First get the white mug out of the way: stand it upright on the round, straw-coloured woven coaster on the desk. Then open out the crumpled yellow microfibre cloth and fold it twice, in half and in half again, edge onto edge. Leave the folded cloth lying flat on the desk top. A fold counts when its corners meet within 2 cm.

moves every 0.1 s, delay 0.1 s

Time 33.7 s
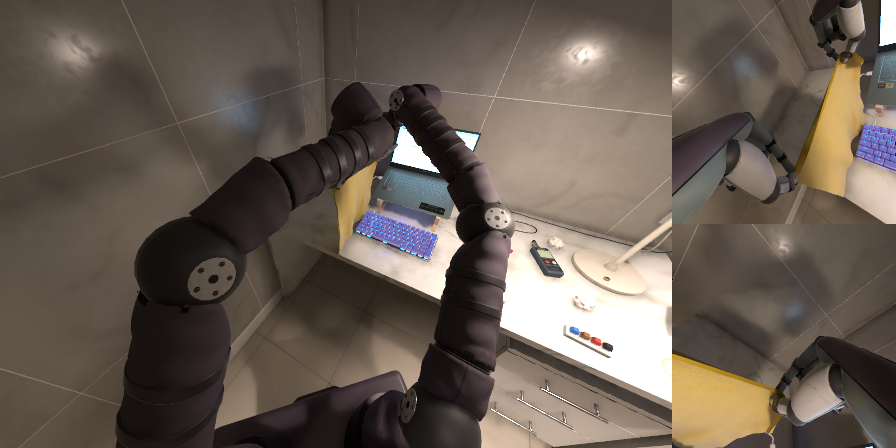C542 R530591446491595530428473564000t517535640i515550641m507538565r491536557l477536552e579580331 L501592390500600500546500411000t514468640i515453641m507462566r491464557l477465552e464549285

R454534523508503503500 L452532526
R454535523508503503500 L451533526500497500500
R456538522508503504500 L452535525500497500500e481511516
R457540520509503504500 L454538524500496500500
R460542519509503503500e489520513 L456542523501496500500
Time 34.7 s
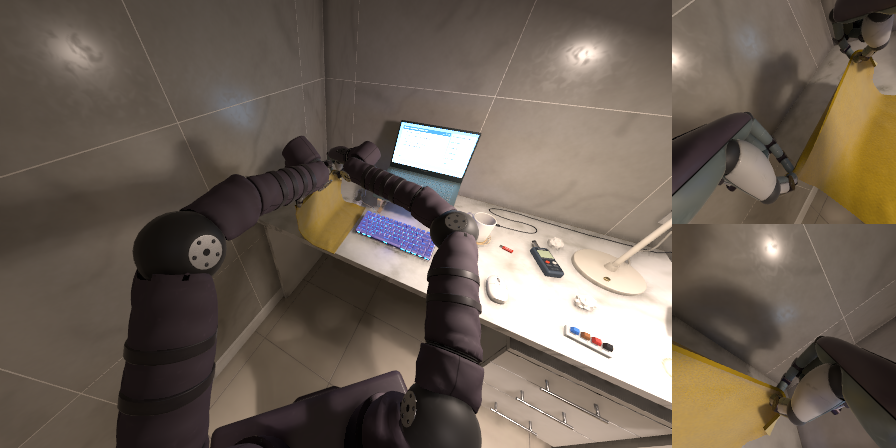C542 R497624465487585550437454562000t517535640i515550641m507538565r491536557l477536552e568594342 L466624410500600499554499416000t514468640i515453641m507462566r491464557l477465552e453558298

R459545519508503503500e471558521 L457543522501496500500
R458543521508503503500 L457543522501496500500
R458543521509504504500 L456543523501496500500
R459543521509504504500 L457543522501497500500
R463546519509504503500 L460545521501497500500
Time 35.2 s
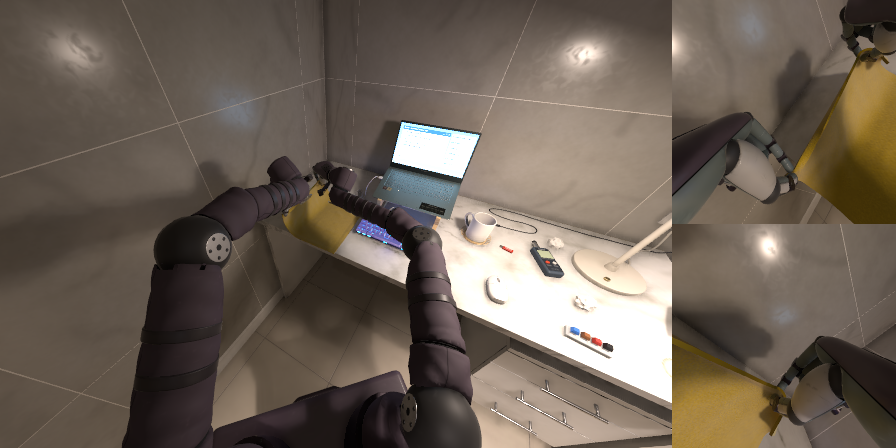C542 R480641474485579559442444559000t517535640i515550641m507538565r491536557l477536552e554618349 L449642419500600499559499419000t514468640i515453641m507462566r491464557l477465552e449569307

R467545517508504503500 L464546518501497500500
R475541513507504502500 L472543514
R483536508506503502500e446545489 L480537510500498500500
R492526504e461532490 L489525505
Re476519493
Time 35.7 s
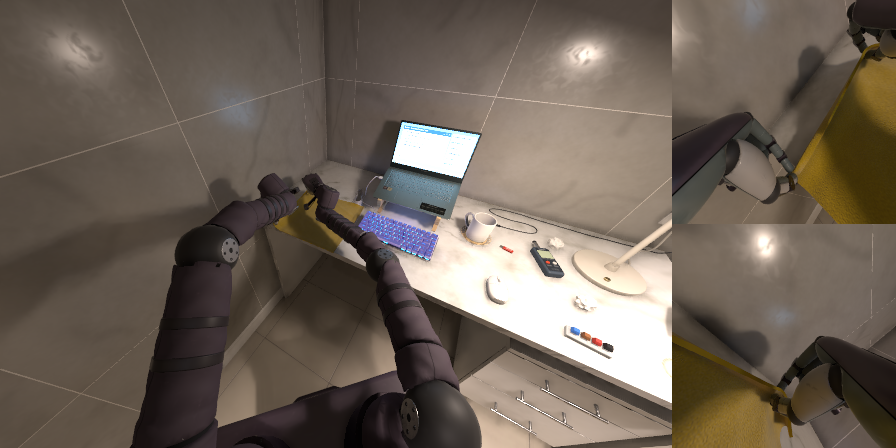C542 R468657480485572567447436556000t517535640i515550641m507538565r491536557l477536552e533638346 L438660426501600499561499421000t514468640i515453641m507462566r491464557l477465552e447580313

R501506500501501500500
L499500499
hold
hold
hold
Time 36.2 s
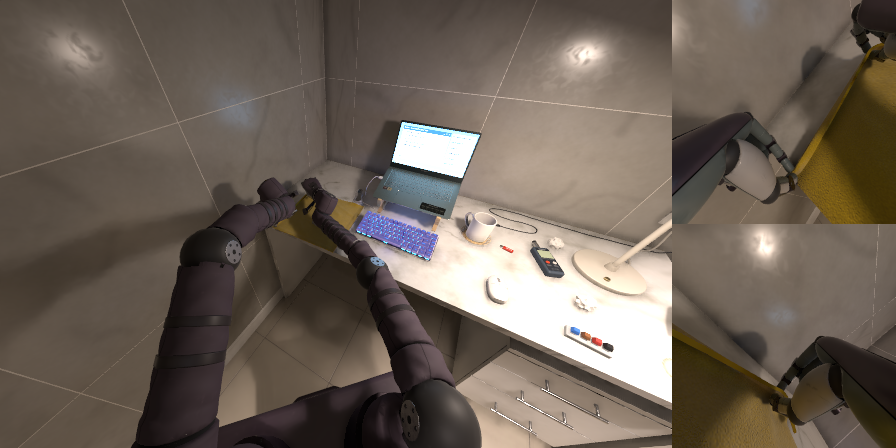C542 R468660481485572568447436556000t517535640i515550641m507538565r491536557l477536552e531640346 L436662427500600500562499421000t514468640i515453641m507462566r491464557l477465552e447581314

Rt500511497i502489495m500499502r500500501l500499501 Lt502488496i502510495m500500501r500500501l500500501
Rt499499499i501500498m500497504r500498506l500498505 Lt502499498i501497498m500502506r500502506l501502505
Rt499486500i500512499m499497508r500499508l500497506 Lt502511499i500485499m499502511r500501508l500501507
Rt498482500i499515500m499499512r500497510l501496508 Lt501514500i500483500m499501507r500503510l501503508
Rt498485500i499514501r500498507l501498506 Lt500513501i500485501m500500503r500502507l500502506
Rt500494500i500505500r500498504 Li500494500m500500503
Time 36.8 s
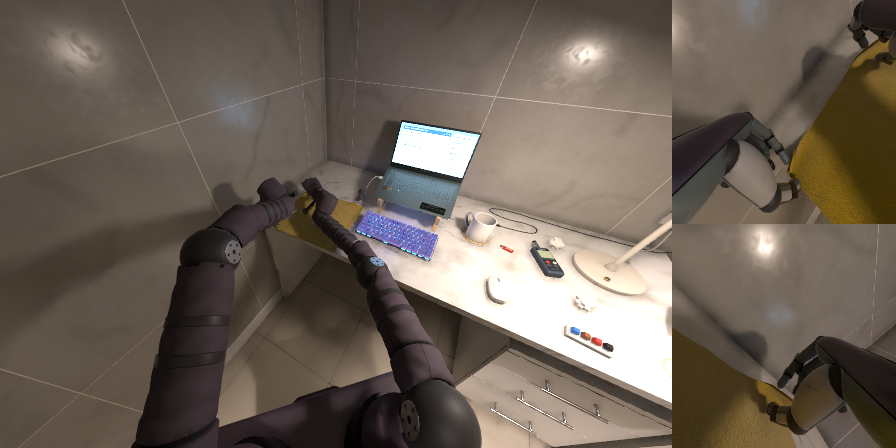C542 R468660481485572568447436556016t515519640i515565641m506535578r491533569l478531561e530640346 L436662426500600500562499421016t515481640i515435640m506464575r491467569l478468561e447581314

Rt500498500 Lt500502500i500499500m500501505
Rm500500501
Lm500500502
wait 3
R501490496 L501490498
R503476493 L503476497
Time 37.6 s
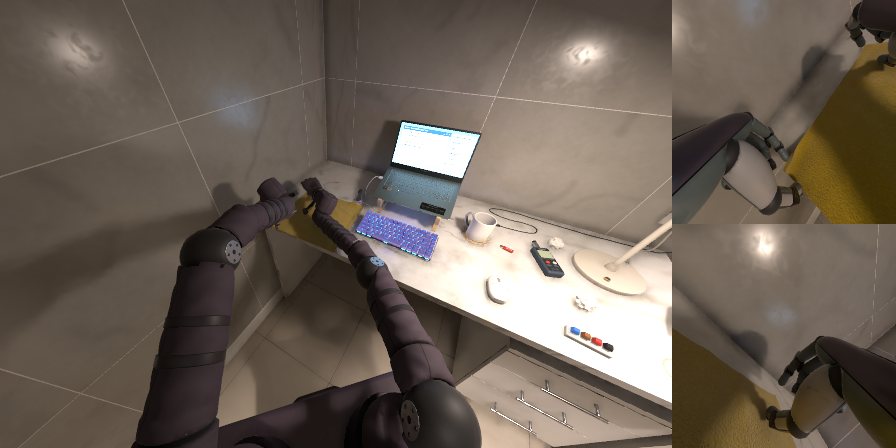C542 R468660481485572568447436556017t515518640i515566641m506535580r491532570l478532562e531640346 L436662426500600500562499421018t515482640i515434640m506465580r491468570l477468562e447581314

R505467486499502500500t501499500 L504467496501503500500
R507466477497505500500 L503466496501507500500
R508473470494508500500 L501473497501514500500
R509481465492511500500t500501500e536494501 L499482498501519500500
R510487462491513500500 L498487498501522500500
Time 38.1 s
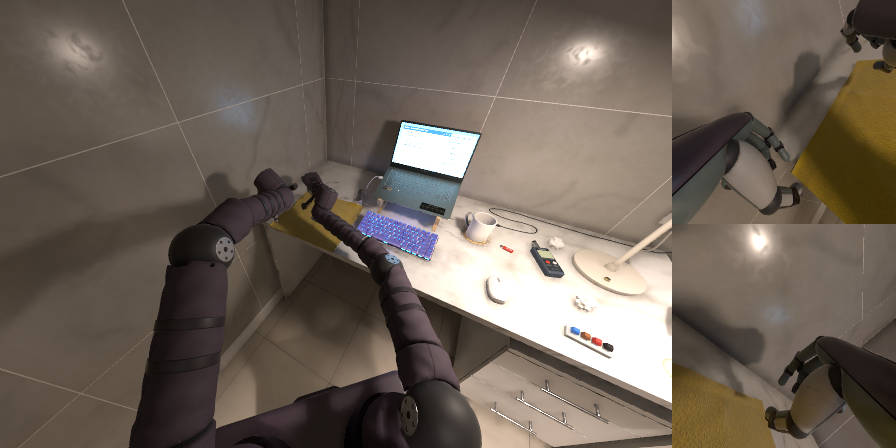C542 R471649474489574566451438561018t515517640i515566641m506535580r491532570l478532562e546638347 L437651426500600500554500416018t515482640i515434640m506465580r491468570l477468562e444574310

R510490459490514500500 L498490498501524500500
R510492458490515500500e524484501 L498491498501524500500
R510492458490515500500e522475502 L497492499501524500500
R511493458489515499500e520466502 L498492499501524500500
R511493458489515499500e518461500 L497492499501525500500
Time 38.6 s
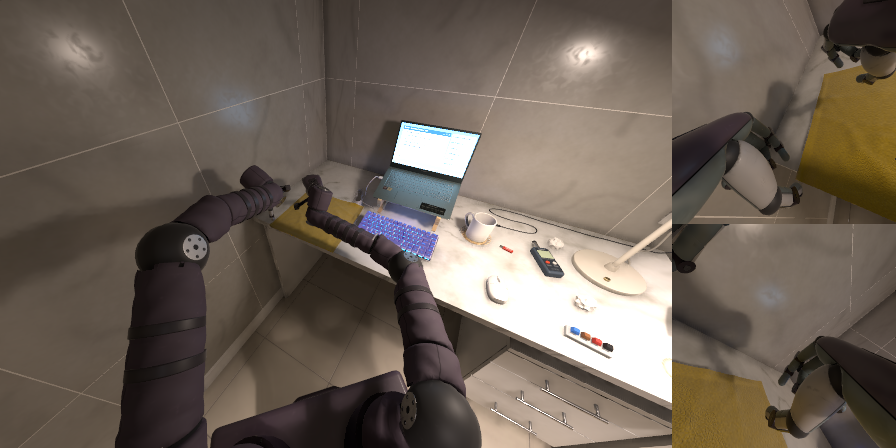C542 R476646457501582557465447577017t516518640i515566641m506535580r491532570l478532562e557631348 L437648426500600501523501403018t515482640i515434640m506465580r491468570l477468562e434572307

R512494458489515499500e514458501 L497493499501525500500
R512494458489515499500e511464500 L497494498501525500500
R512495458489515500500 L497495498501524500500
R512495457489516501500 L497495498501522499500
R513496454489517503500 L497496499501519499500
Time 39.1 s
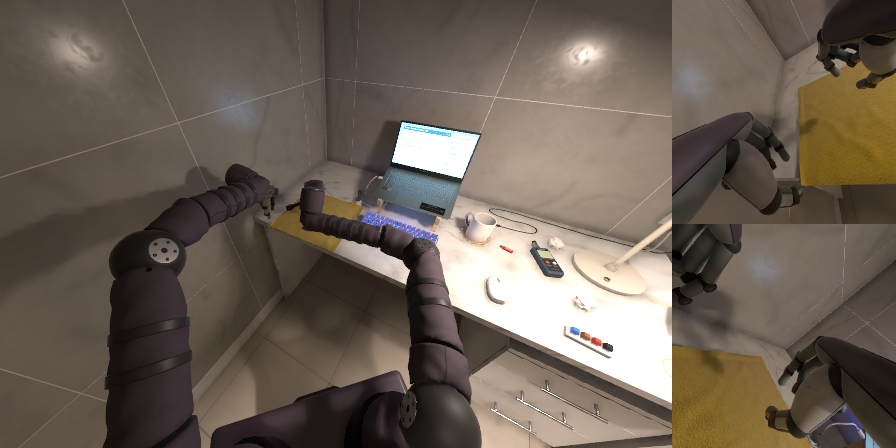C542 R481645440511589543483459589017t515518640i515566641m506535580r491532570l478532562e563619347 L436645426500600502488502401018t515482640i515434640m506465580r491468570l477468562e423577307

R514497451488519505500e504498500 L497497498501515499500
R516499449488520507500e507492498 L498498498501512500500e487514503
R517499448489521508500e511478496 L498499498501511500500
R518500447489521508500e514463493 L498500498501511500500
R517500447489521508500e514452490 L499501498500511499500
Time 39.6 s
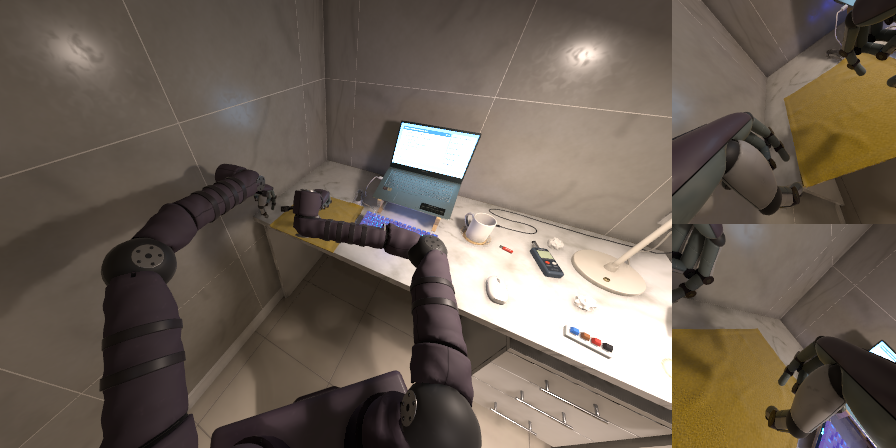C542 R488645419512596526510472596017t515518640i515566641m506535580r491532570l478532562e567613346 L435645425501600503468503405018t515482640i515434640m506465580r491468570l477468562e418582307

R517501447489521508500e513451488 L499501498500510499500
R518501447489522508500e512453486 L499501498500510499500
R518501449489521508500e511456485 L499502498500510500500
R517501452489519507500e510457483 L498502498500509500500
R513500463492515506500e508465485 L500501498501507500500
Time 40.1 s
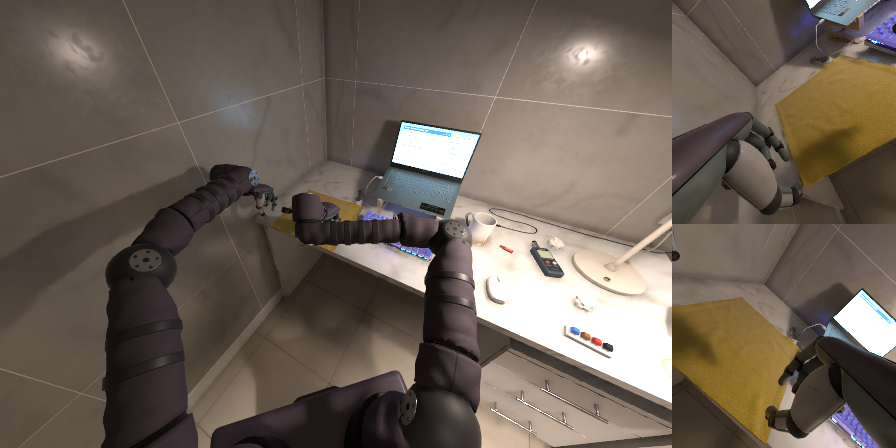C542 R494646397505599510540489591017t515518640i515566641m506535580r491532570l478532562e574594340 L435646425502600503455504411018t515482640i515434640m506465580r491468570l477468562e416587309

R507499477
hold
hold
hold
R500499499499500500500
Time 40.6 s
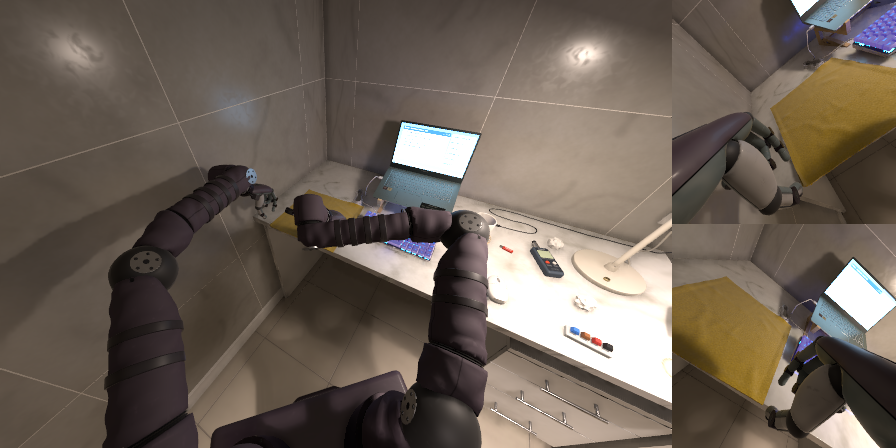C542 R497646389502600504550495587017t515518640i515566641m506535580r491532570l478532562e575588338 L434646425502600504451504413018t515482640i515434640m506465580r491468570l477468562e415588309

hold
R500499500
hold
R500502500 L499502499
R500514502500499500500e497495499 L499513500
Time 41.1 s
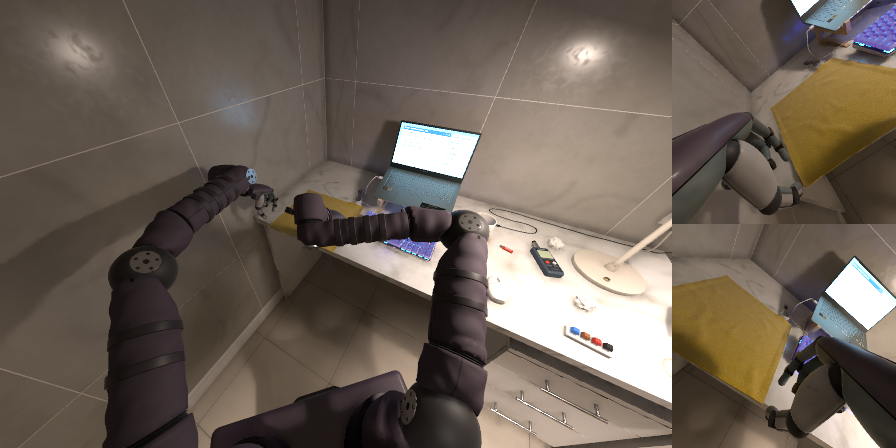C542 R497646389502600503550496587017t515518640i515566641m506535580r491532570l478532562e575589338 L434646425502600504451504413018t515482640i515434640m506465580r491468570l477468562e415588309

R501527504e497497500 L498527501500499500500
R501537506500498500500e498506503 L497538502500498500500
R502541505e500515506 L497542502
R501538503e500518507 L498538502
R501530501e500516506 L499530500500499500500
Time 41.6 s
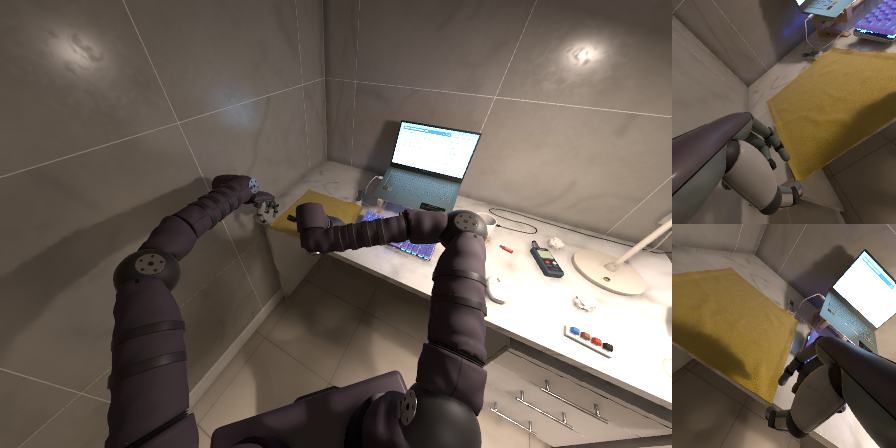C542 R497658391502600503548496588017t515518640i515566641m506535580r491532570l478532562e574591339 L433658426502600504452504412018t515482640i515434640m506465580r491468570l477468562e414593311

R500519500 L500518499
L500508499
L500502499
hold
hold
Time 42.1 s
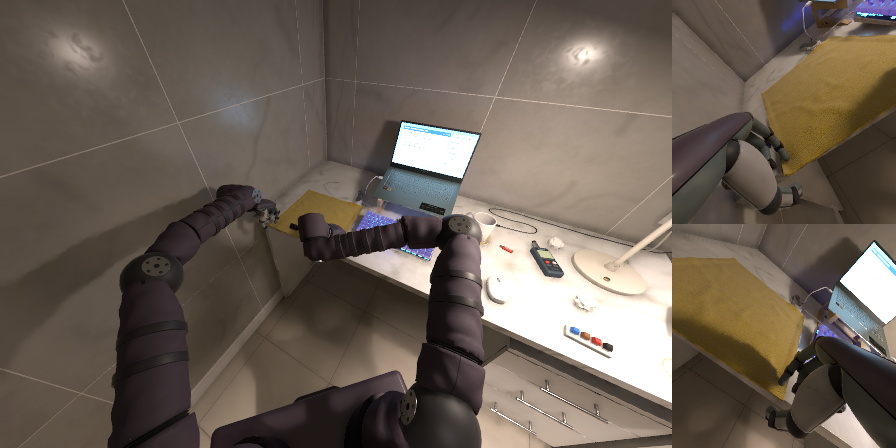C542 R497664392502600504548496588017t515518640i515565640m506535580r491532570l478532562e574593340 L433664426502600504453504412018t515482640i515434640m506465580r491468570l477468562e414595311

R501501500t500505500i500496501 L501501500t500495500i500504500
R501501501 L501501501
R502501502t500505500i500495500 L502502502t500495500
R502502502t499504500i500494500 L502502502t500496500i500504500
R502502502t499504500i500494500 L502501502t500496500
R502502502t500504500i500495500 L502501502t500496500i500503501
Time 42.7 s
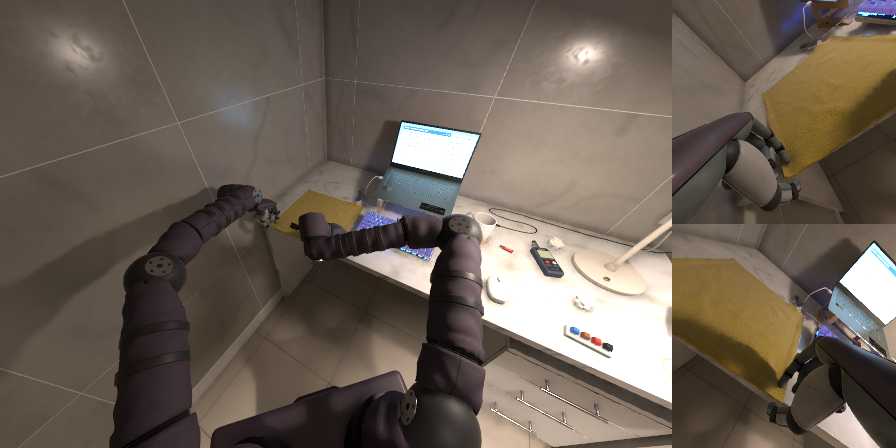C542 R498664393502600504548496588008t515525640i515560641m506535580r491532570l478532562e574593340 L434665428502600504453505412008t515476640i515440640m506465580r491468570l477468562e415596312

R502502502t500505500i500494500 L502501502t500496500i500503501
R502502503t500505500i500495500 L502502502t500496500i500503501
R502502503t500505500i500495500 L502502503t500496500i500503501
R502502502t500505500i500495500 L502502503t499495500i499504501
R502502502t500505500i500495500 L502502502t499495500i499504501
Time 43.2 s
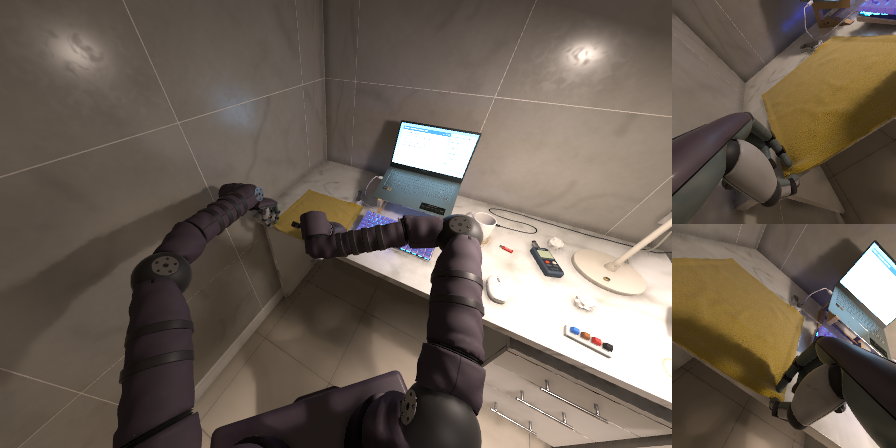C542 R498664395502600504548496588000t515532640i515552640m506535580r491532570l478532562e574593340 L435664429502600504453505412000t515470640i516446640m507465580r491468570l477468562e417598314

R502502502t500505500i500495500 L502502502t500495500i500504501
Rt500506499i500501500 Lt500495500i500504500
R501501500t500505498i500498499 L500501500t500494499i500505500
R500492498t501509497i501493497m500500498r500500499l500500499 L499492498t500495498i500503499
R499481496t501513496i502488496m500500496r500500496l500500497 L498481496t501489497i501508497m500500498r500500498l500500498
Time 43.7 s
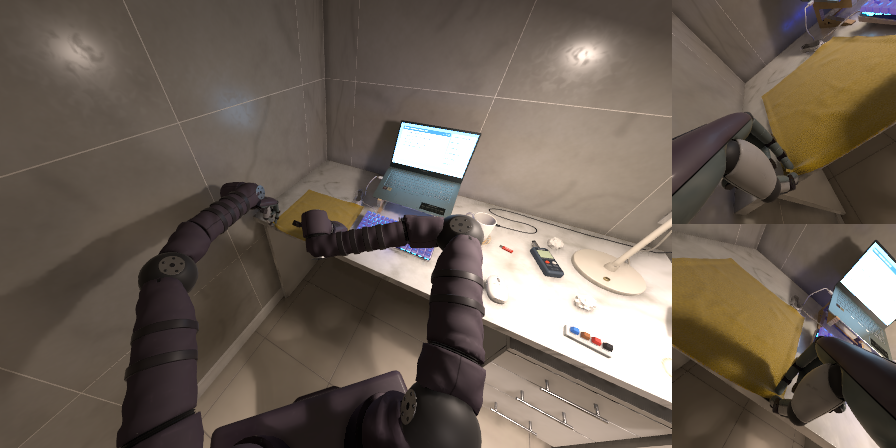C542 R499664396502600503548496588000t515533640i515550640m506535580r491532570l478532562e575593340 L435664430502600504453504412000t515468641i515451641m507465580r491468570l477468562e418598314

R498468494t501515496i502487495m500500496e500486495 L498469494t501484495i502513494m500500496r500500496l500499497
R497462493m500500496r500500496l500500497e500484494 L498461493m500500496
R498470495m500500496r500501496l500501497 L499469494i502513494m500500496r500499496l500499497
Rm500500496l500501497 Lm500500496r500499496l500499497
Rt501515495m500500496r500501497l500501497 Lt502484495m500500496l500499497
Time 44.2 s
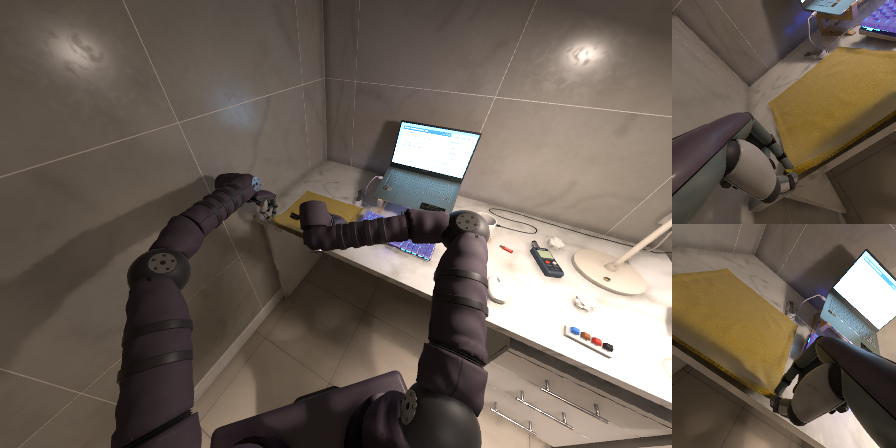C542 R498653394502600503548496588000t515534640i515548640m507535574r491533563l478532557e575588337 L434653428502600504453504412000t514467640i515452641m507464575r491467564l477467558e417592312

Rm500500496r500501497l499501497 Lm500500496r500499497l500499497
Rm500500496r500501497l499501497 Lm500500496r500499497l500499497
Rm500501496r500501497 Lm500500496r500499497l500499497
R497493494500498500500r500501498l500501498 L497493495m500499496r500499497l500499497
R493483487499496500500m500501498r500502498l500502499 L493482487499499501500m500499497r500498498
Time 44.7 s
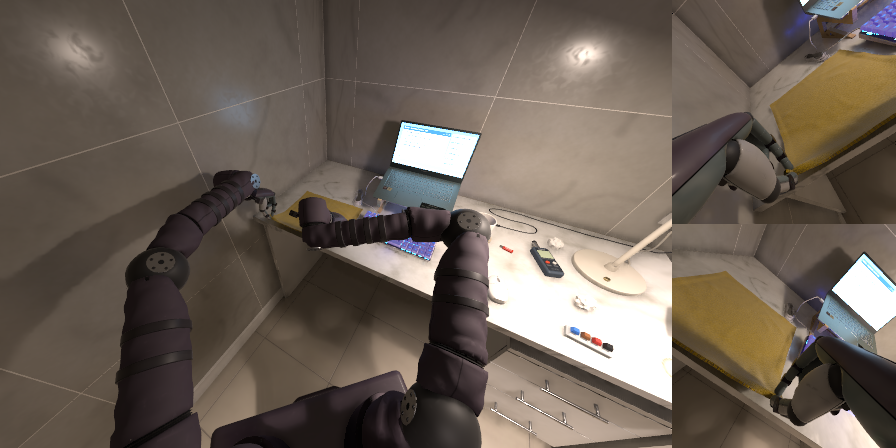C542 R498652394502600503548496588000t515534640i515548640m507536567r491534559l477534553e575587337 L434652428502600503453504412000t514467640i515452641m507464569r491465559l477465553e417592312

R489471479499495501500m500501499 L489471479m500499498
R487463474498494501500m500501499e500483492 L486463473498499501500
R486462472498493501500e499484492 L485462472498499501500
R486464474498493501500e499486493 L486464473497498501500
R489472479498494501500 L490472479
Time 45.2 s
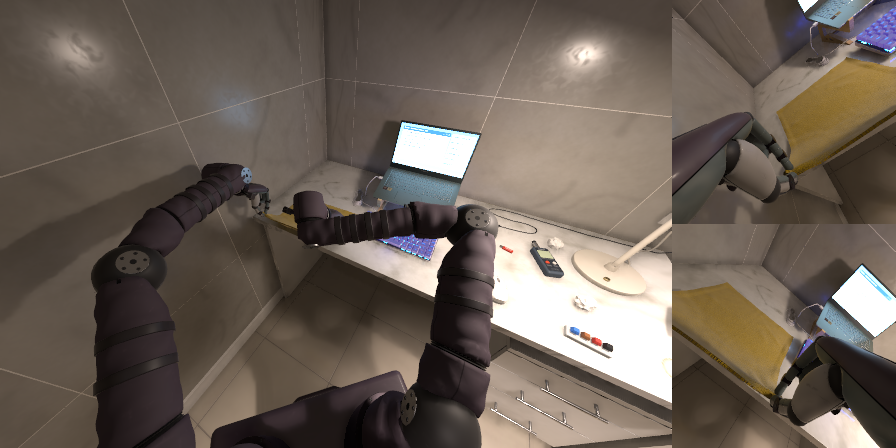C542 R494641385500600502541498591000t515534640i515548640m507538566r491536557l477536552e575581334 L430641420501600502454502411000t514467640i515452641m507463566r491464558l477465552e412580303

R494482487 L494483486
hold
L499497497
hold
hold
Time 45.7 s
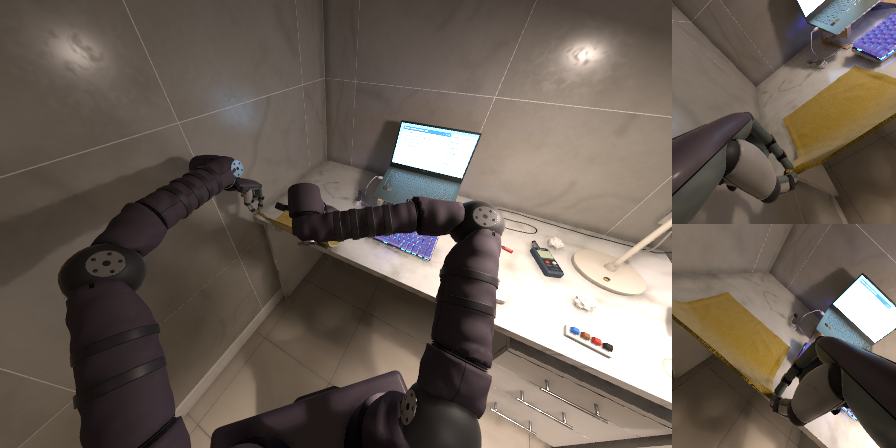C542 R491635381500600500537500593000t515534640i515548640m507538566r491536557l477536552e575579333 L428635415500600500455500411000t514467640i515452641m507463566r491464558l477465552e410577301

hold
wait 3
R505501513 L505501510503499500500
R511503528 L510503522506498499500
R518504542e504512505 L516504533510497499500
R522503548e505513505 L520504539512496499500
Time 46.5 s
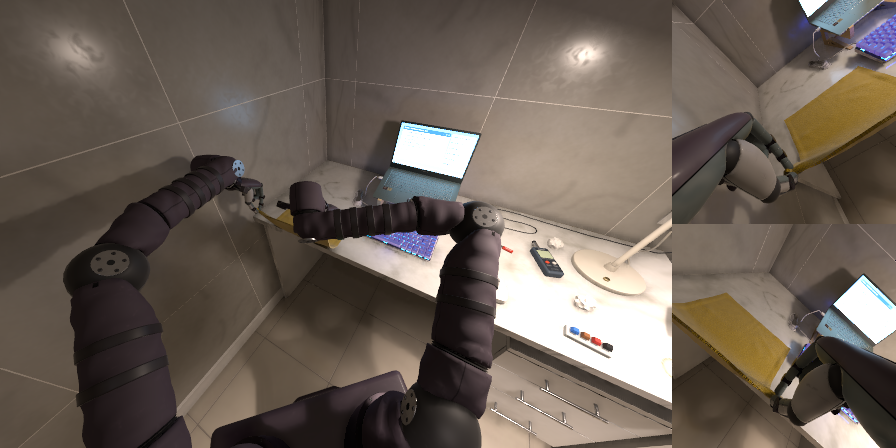C542 R493636386500600500537500593000t515534640i515548640m507538566r491536557l477536552e576580334 L429636420501600504456504410000t514467640i515452641m507463566r491464558l477465552e413580304

R525502550e505513505 L523502543514496499500
R527501550e504512504 L525501545515495499500
R528503550e503513505 L527503546516495499500
R528506549e502515506 L528507546516495499500
R528512548e500517508 L527513545517494499500
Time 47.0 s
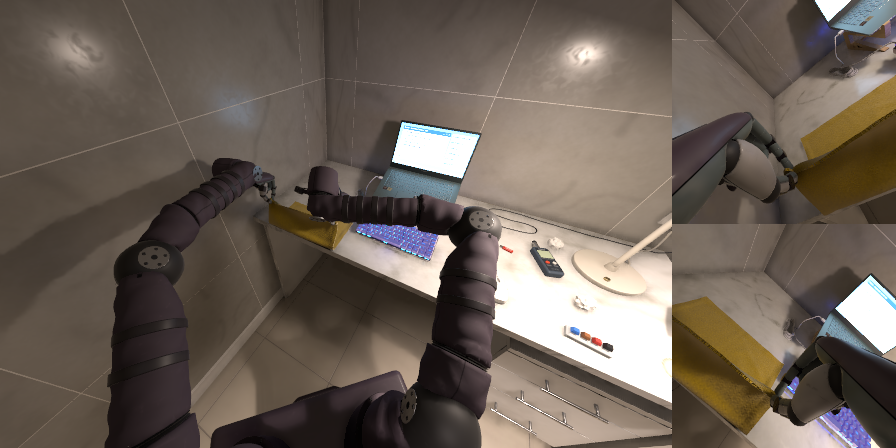C542 R503637407500600499537501593000t515534640i515548640m507538566r491536557l477536552e577585335 L439637439501597522462521410000t514467640i515451641m507463566r491464558l477465552e423587312

R526518546e499519509 L526519543517494499500
R524526543e498522510 L525526540518493499500
R522531539e497524511 L523532537518493499500
R519538532e498525510 L520538530516494499500
R515541526e498527510 L516539524515495499500
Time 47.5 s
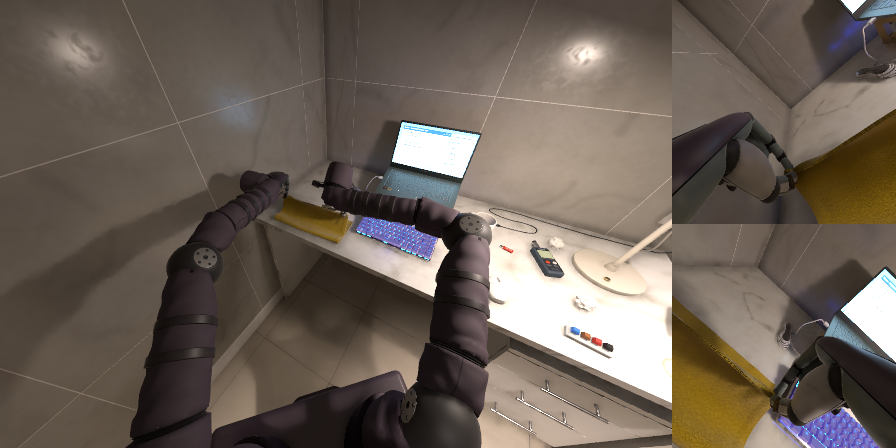C542 R513646425500600499537501593000t515534640i515548640m507538566r491536557l477536552e577594339 L448647457500590544471542414000t514467640i515451641m507463566r491464558l477465552e437597319

R511539519e498525509 L512536517512496500500
R507533514e498521507 L509528513510496500500
R505522508e499514504 L506516507507497500500
Re499507502
hold
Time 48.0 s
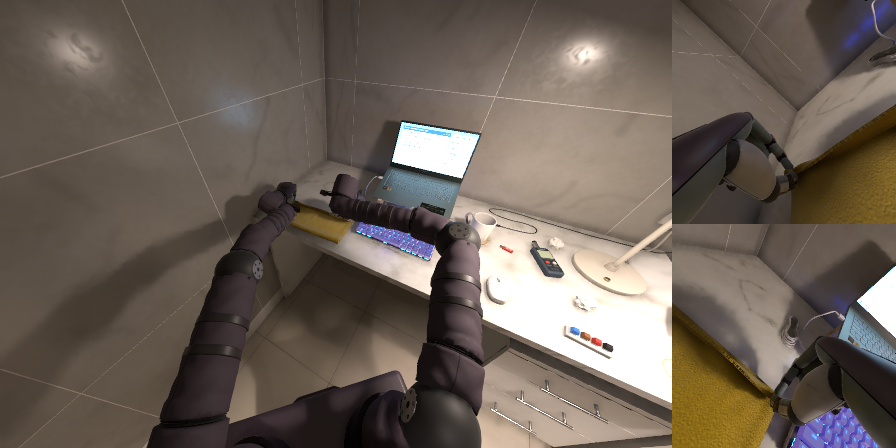C542 R517660432500600499537501593000t515534640i515548640m507538566r491536557l477536552e576601341 L453659464498583556476553419000t514466640i515451641m507463566r491464558l477465552e451607322

L499500499501500501500
hold
hold
hold
Rt501513496i502490496m500500501r500500501 Lt502487496i502511495l500500501
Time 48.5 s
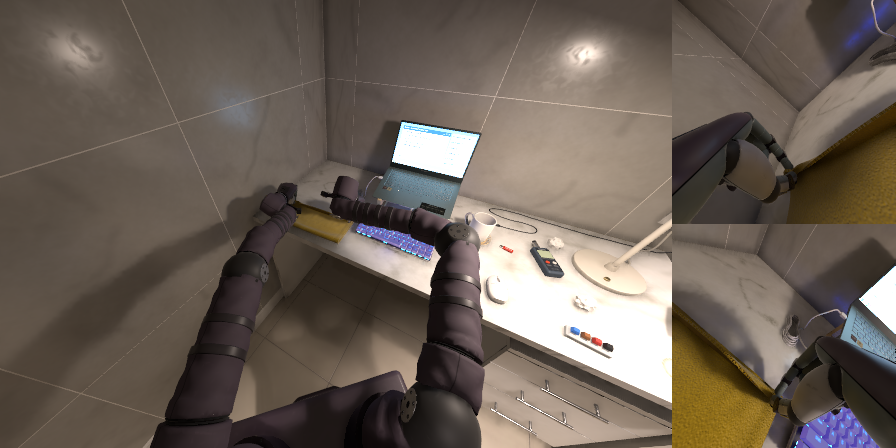C542 R517661433500600500537500593000t515534640i515548640m507538566r491536557l477536552e576601341 L453659465497582557475554420000t514466640i515451641m507463566r491464558l477465552e452608323

Rt501502498i501500498m500498505r500498505l500498504 Lt502498498i501501497m500500504r500502504l500502504
Rt500490499i500512500m500496508r500499508l500499506 Lt501510499i500489499m500504508r500501508l500503508
Rt499484499i499517500m500498511r500497510l500497508 L500499498t501516500i500484500m499502512r500503510l500501507
Rt499485500i499515501r500498508l500497507 Lt500516501i500485501r500503508l500501506
Ri500507500m500501506 Lt500508501i500493501
Rt500498500 Lt500502500m500500502
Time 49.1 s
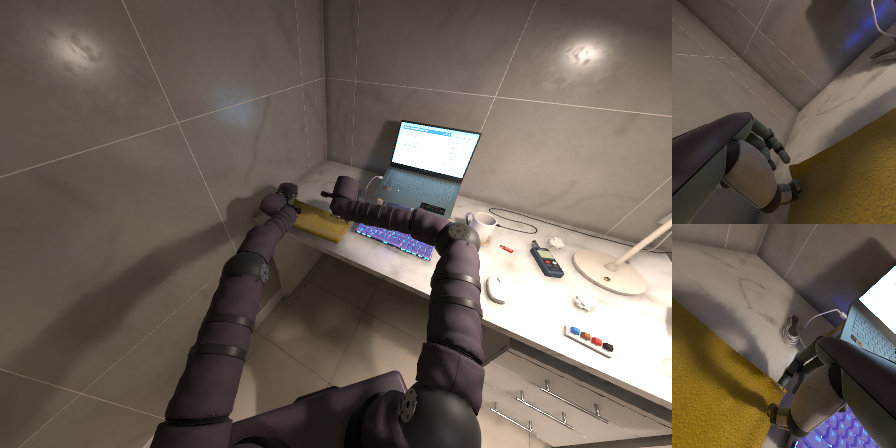C542 R517661433500600500537500593017t515519639i515566640m507535578r491533570l477532562e576601341 L453659465497582557475554420017t515482640i515434640m506465579r491468569l477468561e452608323

hold
hold
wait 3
R499492498 L499496497
R498479496 L499490496
R496468493500498500500e499487497 L498482495
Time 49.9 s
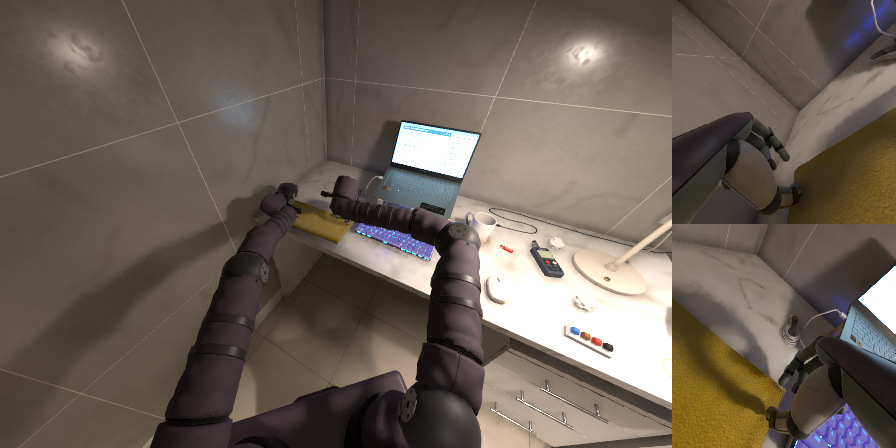C542 R517659432500600500537500593018t515518639i515566640m507535580r491533570l477531563e576599340 L453659465497582556475554420017t515482640i515434641m506465580r491468570l477468562e452607322

R493465489501494500500e503486495 L498475494
R493471487501489500500e509489493 L496473492
R494481489501483500500 L493471488499500500500
R496488491501479500500 L489474483496501500500
R496492493501477500500 L486478479492502500500
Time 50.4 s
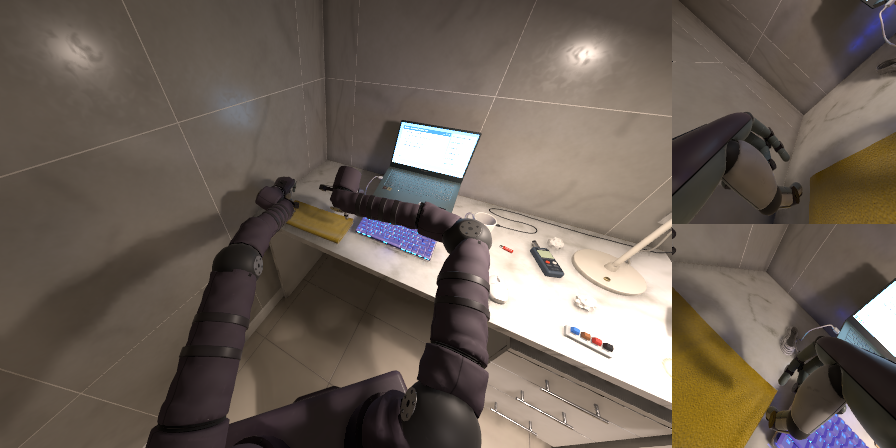C542 R515649429500600501521499598018t515518639i515566640m507535580r491533570l477531563e580595337 L451649462497583556475553419017t515482640i515434641m506465580r491468570l477468562e450596320

R496494493501476500500 L483482476490503500500
R496495493501476500500e516504493 L482483473488504500500
R496495493501476501500e515506494 L481483471488505500500
R497496492501476501500e515507494 L479484470488505500500
R496496492501476501500e513507495 L479484470488505501500
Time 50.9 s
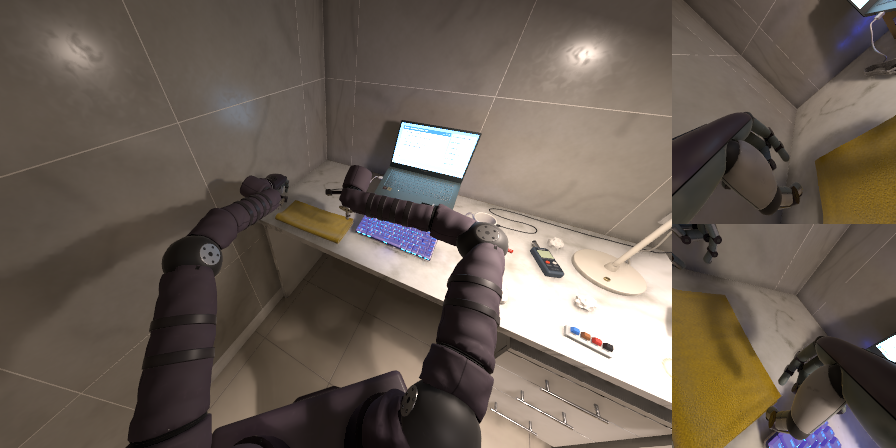C542 R514647426499600502487498599018t515518639i515566640m507535580r491533570l477531563e587595334 L443643451499591542471540413017t515482640i515434641m506465580r491468570l477468562e430586314

R496497492501476501500 L479486469488505501500
R496497492501476501500 L479487469487504500500
R496497492501476501500 L479488469487504500500
R496497491501476500500 L479488470487504500500
R495496491501476500500e505511500 L479487470487504500500
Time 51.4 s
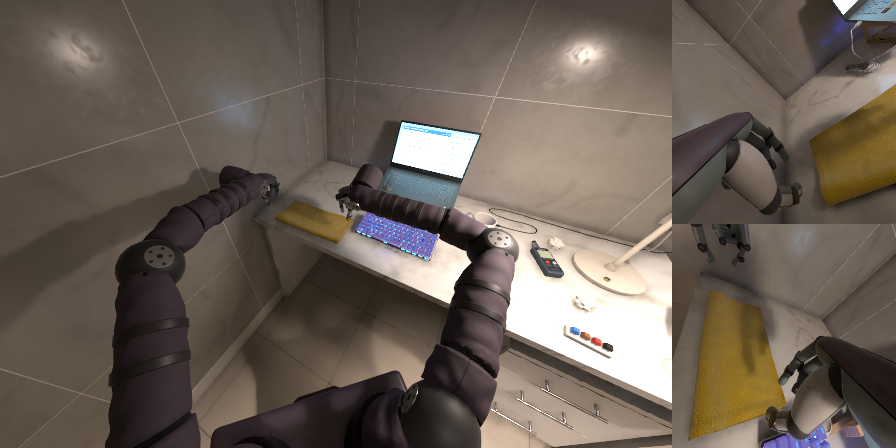C542 R512646423498600503454497589018t515518639i515566640m507535580r491533570l477531563e592597332 L435639438500597526466524409017t515482640i515434641m506465580r491468570l477468562e419583308

R496497491501476500500 L479488471487504500500
R496497492501476501500 L479489471487504500500
R495497492501476501500 L480489472488504501500
R495497492501476501500 L481489473489504501500
R496496491501476500500 L484490476490503500500
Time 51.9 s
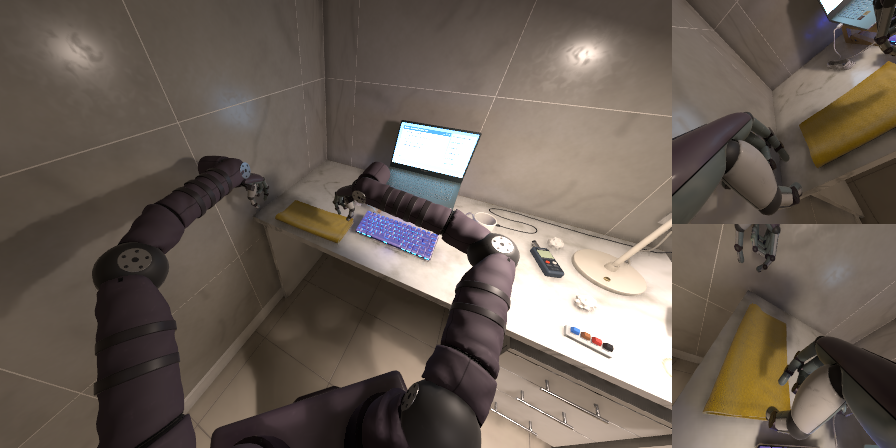C542 R510645420496600503427495569018t515518639i515566640m507535580r491533570l477531563e594602332 L427635426500600509460509409017t515482640i515434641m506465580r491468570l477468562e414582305

R496497491500476500500e495517507 L485492479491503500500
R496497492500479500500 L489494484493502500500
R497498495500486501500 L493496490
hold
hold
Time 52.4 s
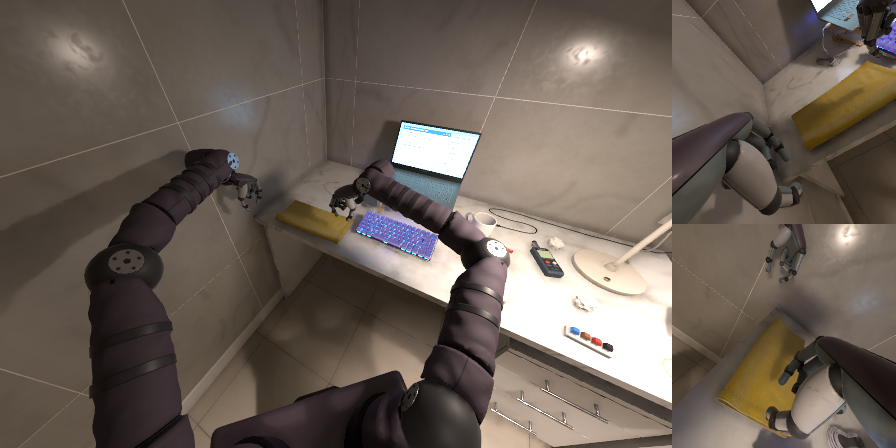C542 R509645418495600503412494548018t515518639i515566640m507535580r491533570l477531563e592607334 L423633420500600501458501409017t515482640i515434641m506465580r491468570l477468562e413581305

hold
hold
R500513498500500499500t500495500i500505500
R501527496501499499500t500494500
R501540496i500504500
R501544496e507522498
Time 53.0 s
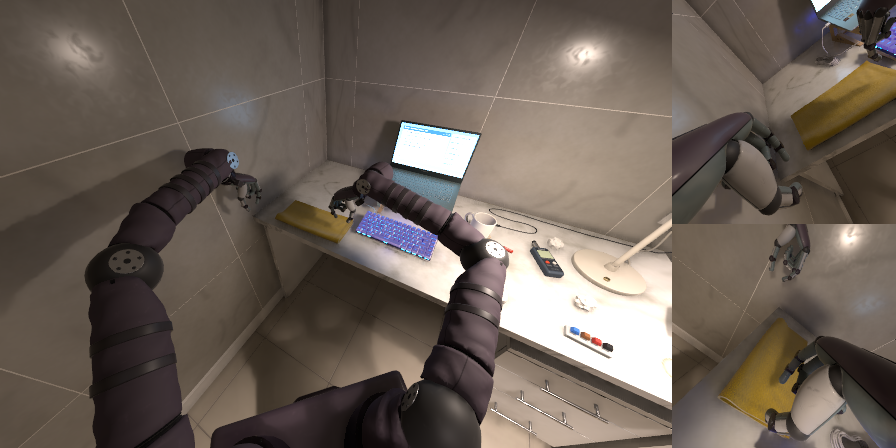C542 R509650418496600503412495547025t515513639i515571640m507535580r491533570l477531563e594609334 L423633420500600500458500409017t515482640i515434641m506465580r491468570l477468562e413581305

R500541496501499500500e505522499
R500534497e503520500
R500521498
hold
L500499498
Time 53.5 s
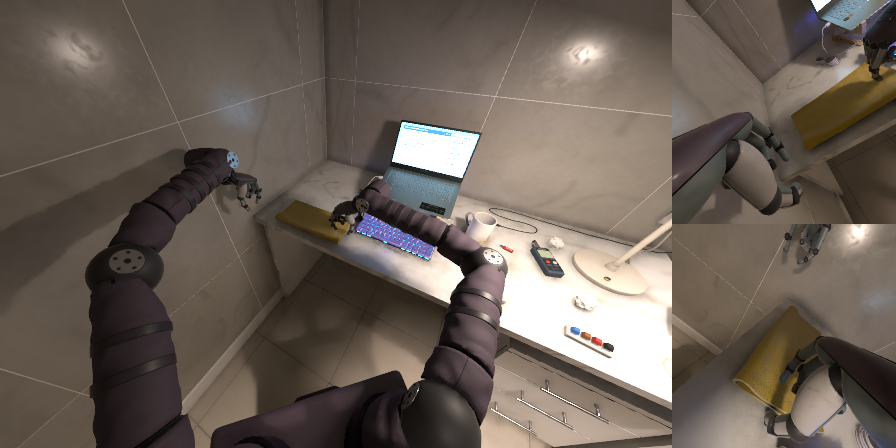C542 R509664417496600504411494546027t515512639i515572640m507535580r491533570l477531563e595615333 L423632420500600500458500409017t515482640i515434641m506465580r491468570l477468562e413581305

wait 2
Ri500501501
R500502499t501506501i500496501
R498502500
R497503500t500505500i500495500
R497503501t500504500i500494500
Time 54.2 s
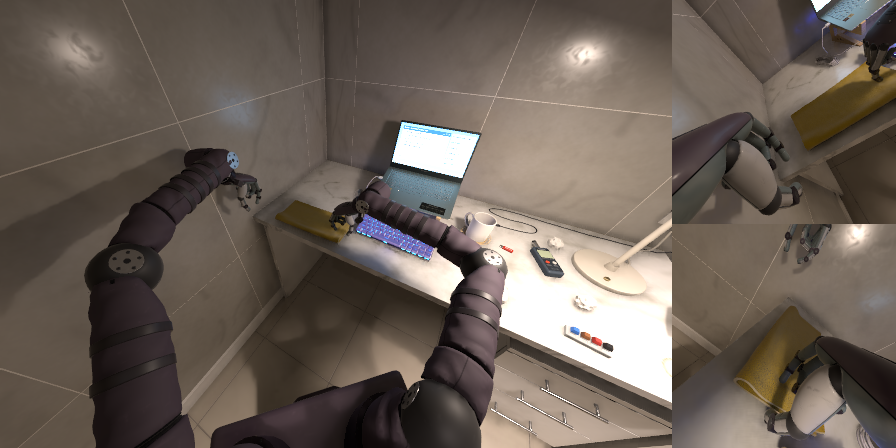C542 R509664417495600504411494546021t515516640i515569641m507535580r491533570l477531563e595615334 L423632420500600500458500409017t515482640i515434641m506465580r491468570l477468562e413581305

R497503501t500504500i500495500
R497503501t500504500i500495500
R497503501t500505500i500495500
R497503501t500505499i500495500
R497503501t500505499i500495500
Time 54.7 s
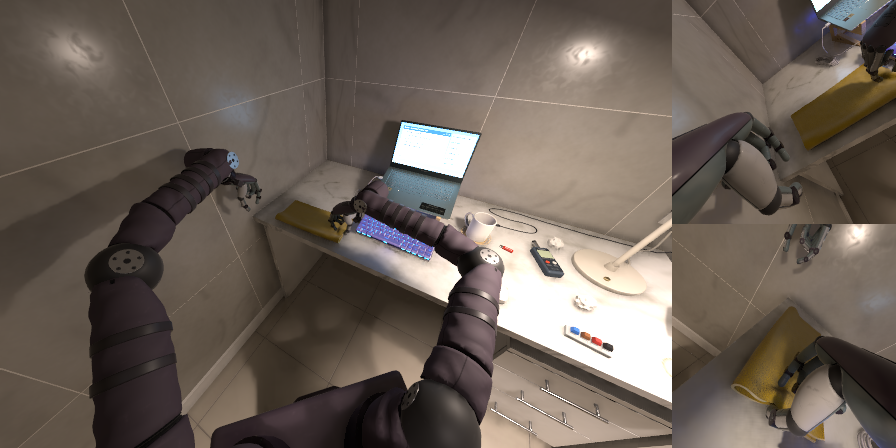C542 R507664418495600504411494546012t515521640i515562640m507535580r491533570l477531563e594615335 L423632420500600500458500409017t515482640i515434641m506465580r491468570l477468562e413581305

R497503500t500505500i500496500
R498503500i500496500
R498503500t500503500i500496500
R497503501t500505500
R497503501i500497501
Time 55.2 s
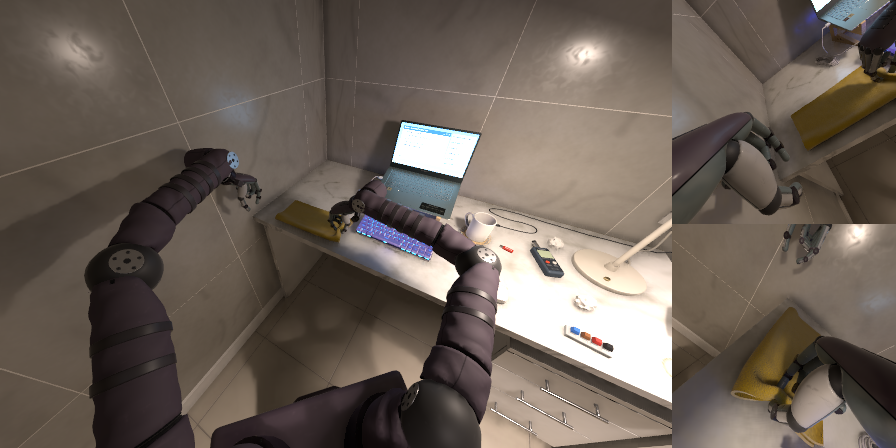C542 R506664419495600504411494546004t515527640i515556640m507535580r491533570l477531563e592615336 L423632420500600500458500409017t515482640i515434641m506465580r491468570l477468562e413581305

R497503501t500505500i500497501
R497503501t500505500i500503501
R497504500t500506500
R498504500t500507499
Rt500508499
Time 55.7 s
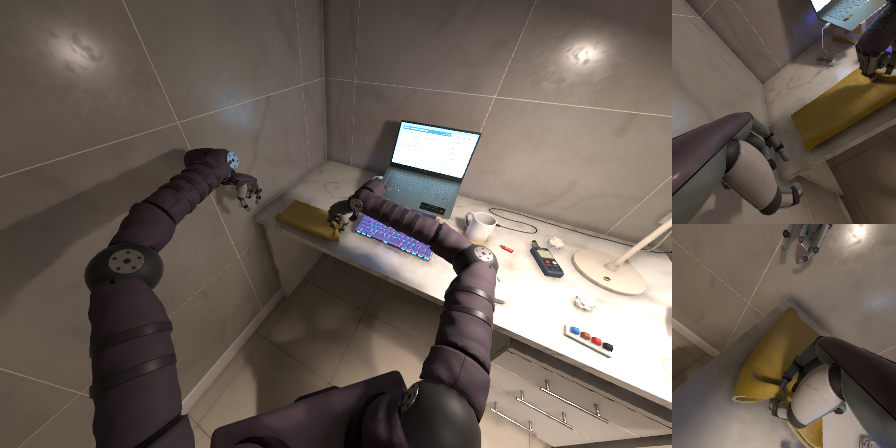C542 R505664420495600504411494546000t515531641i516555640m507535580r491533570l477531563e591615336 L423632420500600500458500409017t515482640i515434641m506465580r491468570l477468562e413581305

hold
R497496500t500504498i500499500m499500499
R493483502501500500500t500508497i500494498m500500497r500500498l500501498e493495504
R489468504502500500500t501513496i501490497m500500496r500500496l501501497e489490506 L500499499
R485454506503501501500t501513496i501489496m500500496
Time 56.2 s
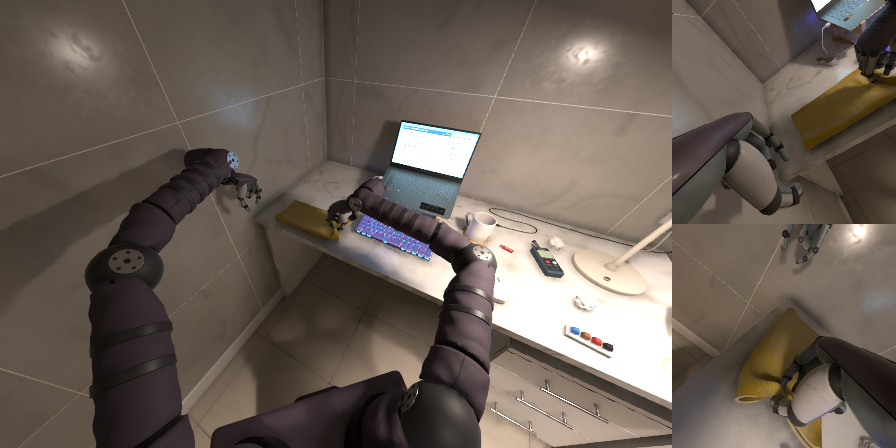C542 R503662420495600504411494546000t515535639i515555640m507535578r491533569l477532562e589614337 L423633420500600500458500409017t515482640i515434641m506465580r491468570l477468562e413581305

R487456505m500500496r500500496l500501497
R491470503m500500496r500501496l500500497
R495485501501500501500m500500496l500501497
Rm500500496r500501497l500501497
Rm500500496r500501497l500501497
